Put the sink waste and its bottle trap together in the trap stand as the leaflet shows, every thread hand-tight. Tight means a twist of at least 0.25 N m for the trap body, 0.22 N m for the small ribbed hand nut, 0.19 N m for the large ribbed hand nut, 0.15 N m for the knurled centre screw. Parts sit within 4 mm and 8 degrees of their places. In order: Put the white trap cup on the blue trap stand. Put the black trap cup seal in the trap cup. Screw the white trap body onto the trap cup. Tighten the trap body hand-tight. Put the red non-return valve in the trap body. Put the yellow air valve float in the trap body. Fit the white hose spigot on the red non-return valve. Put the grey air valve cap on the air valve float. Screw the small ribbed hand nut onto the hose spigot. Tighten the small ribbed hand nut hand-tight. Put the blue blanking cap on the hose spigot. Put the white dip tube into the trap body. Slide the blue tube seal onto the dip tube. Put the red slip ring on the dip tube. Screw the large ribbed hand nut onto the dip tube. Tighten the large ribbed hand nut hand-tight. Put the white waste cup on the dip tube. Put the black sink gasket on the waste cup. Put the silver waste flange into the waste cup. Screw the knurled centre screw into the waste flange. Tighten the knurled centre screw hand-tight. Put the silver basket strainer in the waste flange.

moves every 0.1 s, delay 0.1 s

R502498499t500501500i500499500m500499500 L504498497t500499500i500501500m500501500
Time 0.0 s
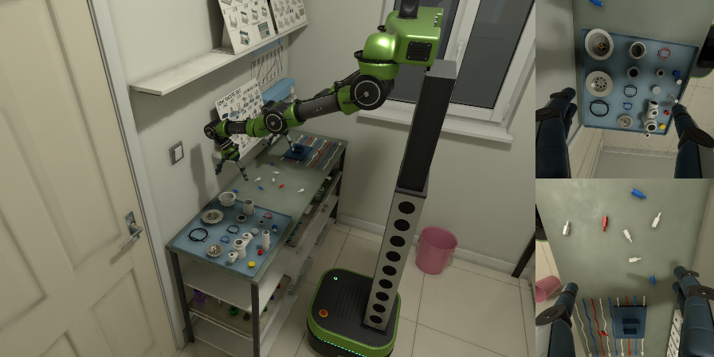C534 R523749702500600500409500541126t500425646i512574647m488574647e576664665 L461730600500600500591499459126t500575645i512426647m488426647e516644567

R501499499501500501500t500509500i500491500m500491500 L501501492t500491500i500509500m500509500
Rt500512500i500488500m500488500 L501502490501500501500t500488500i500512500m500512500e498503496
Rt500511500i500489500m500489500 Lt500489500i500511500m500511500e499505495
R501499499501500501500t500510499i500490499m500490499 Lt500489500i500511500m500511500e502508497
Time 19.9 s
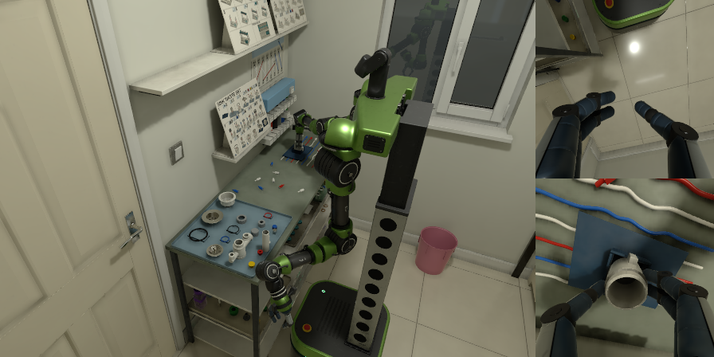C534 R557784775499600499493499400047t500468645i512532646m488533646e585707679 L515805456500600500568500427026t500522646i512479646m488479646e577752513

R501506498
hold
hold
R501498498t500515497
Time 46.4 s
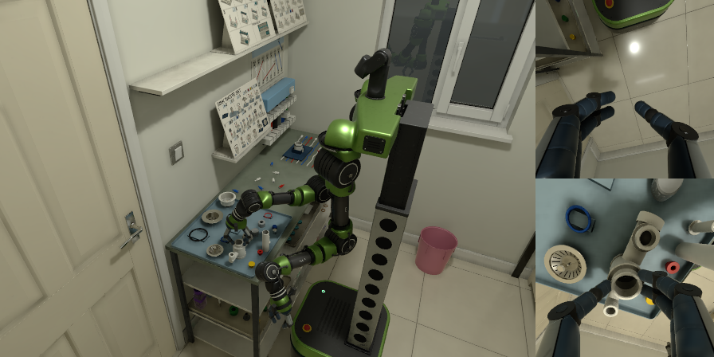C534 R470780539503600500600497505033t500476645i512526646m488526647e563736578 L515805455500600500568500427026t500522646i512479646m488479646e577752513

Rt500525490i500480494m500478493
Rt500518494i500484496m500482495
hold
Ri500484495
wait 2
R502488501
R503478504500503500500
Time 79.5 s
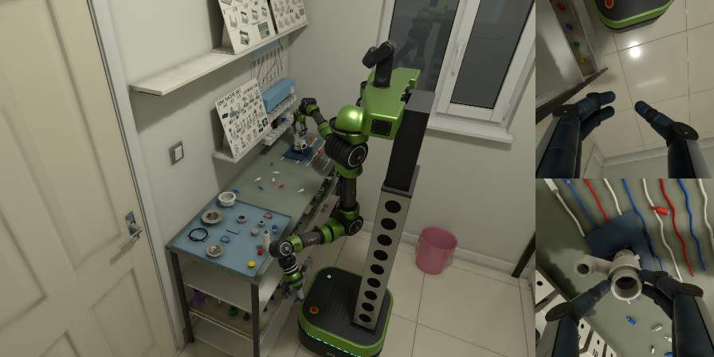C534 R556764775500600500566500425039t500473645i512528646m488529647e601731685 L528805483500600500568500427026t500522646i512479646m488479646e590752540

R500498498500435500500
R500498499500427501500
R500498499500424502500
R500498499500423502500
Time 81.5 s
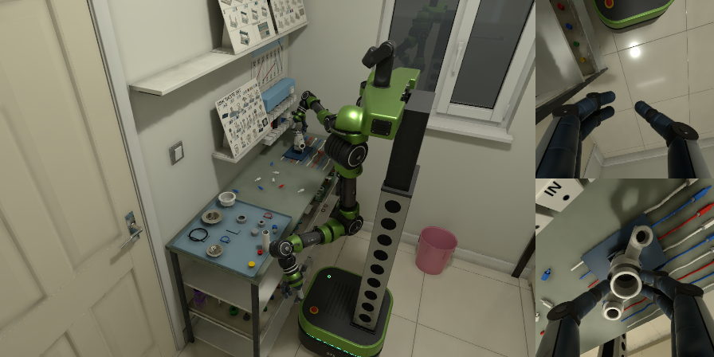C534 R556764775502600500587498549036t500474645i512527646m488527647e599713703 L528805483500600500568500427026t500522646i512479646m488479646e590752540

R500499499501577501500t500508498i500493499
R500500499501578501500t500509498m500491498
R500500499501579501500t500510497i500493498
R500499500502575502500t500511497i500492498m500491498
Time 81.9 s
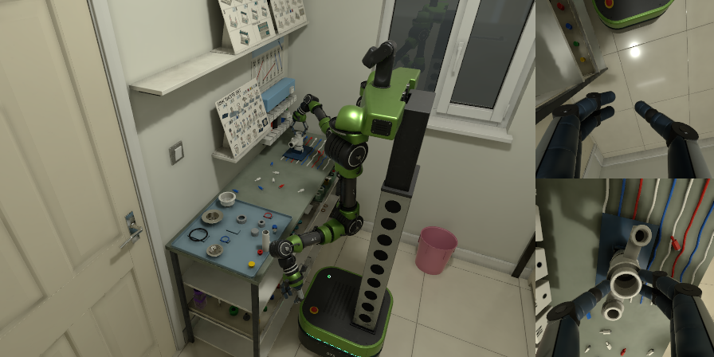C534 R556764775502600499595498469034t500474645i512526646m488525647e602726692 L528805483500600500568500427026t500522646i512479646m488479646e590752540

R500499500502555502500t500512497
Ri500491498m500490498
R500499500t500513496i500490497m500489497
R500499500501505500500
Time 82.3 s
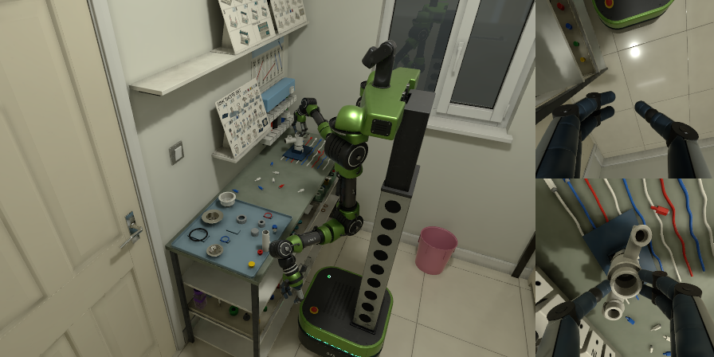C534 R556764775500600499564499423034t500475645i512526646m488525647e601731686 L528805483500600500568500427026t500522646i512479646m488479646e590752540

Rt500515495i500488497m500487496
hold
Rt500517495i500487497
Rt500513496i500490497m500490497
R500499499501499500500t500504499i500497499m500496499
R500499499501497500500t500499500i500501500m500501500
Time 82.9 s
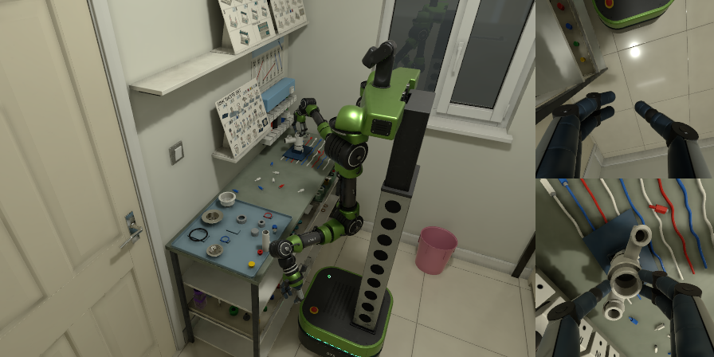C534 R556764775500600499562499421033t500475645i512526646m488525646e600731685 L528805483500600500568500427026t500522646i512479646m488479646e590752540

R501499498500495500500t500498500i500502500m500502500
R501499498500490500500t500497500i500503500m500504500
R501499498500472500500m500503500
R500499498500451500500t500498500
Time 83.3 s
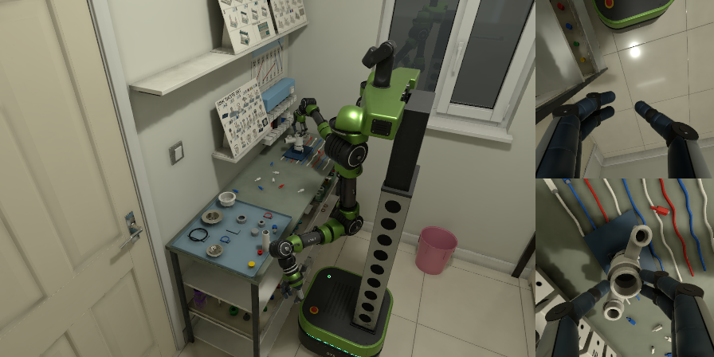C534 R556764775500600500564499424037t500473645i512527646m488526646e601731686 L528805483500600500568500427026t500522646i512479646m488479646e590752540

R500499498500435500500
R500498499500427501500
R500498499500424502500t500499500m500501500
R500498499499423502500
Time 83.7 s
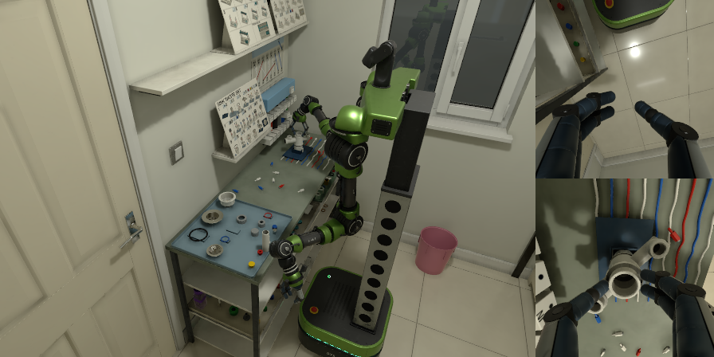C534 R556764774502600500597498474042t500470645i512529646m488529646e602727691 L528805483500600500568500427026t500522646i512479646m488479646e590752540

R500498498499423502500
R500497498499427502500
R499497497499446502500
hold
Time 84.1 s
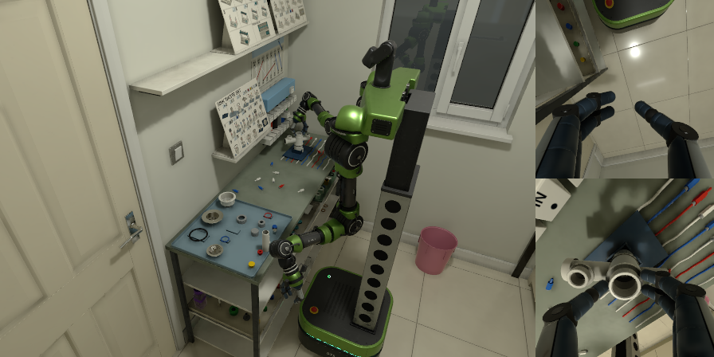C534 R556764775502600501584498554043t500470645i512529646m488530646e599714702 L528805483500600500568500427026t500522646i512479646m488479646e590752540

R500497497
hold
hold
R500498499500499500500t500499500i500501500
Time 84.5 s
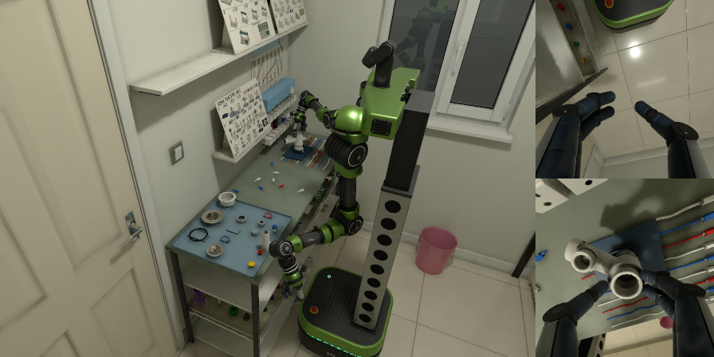C534 R556764774500600500567500574043t500470645i512529646m488530646e597708706 L528805483500600500568500427026t500522646i512479646m488479646e590752540

R500499499
hold
hold
R501499498500502500500t500504500i500496500m500496500
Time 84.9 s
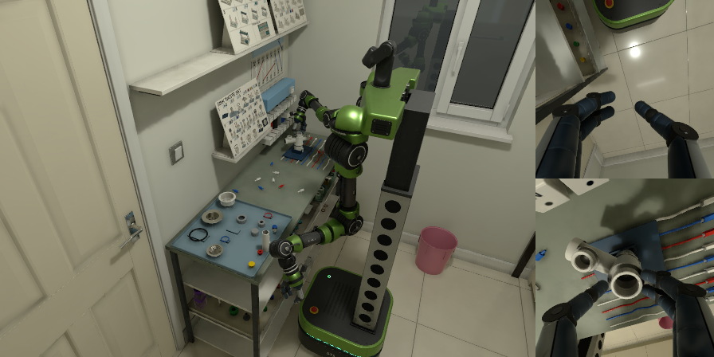C534 R556764774500600500566500575044t500469645i512530646m488530646e597707706 L528805483500600500568500427026t500522646i512479646m488479646e590752540

R501499498500503500500
R501499498500504500500t500504500i500496500m500496500
R500499499500509500500t500504500i500501500m500501500
R500499500500528500500i500498500m500498500
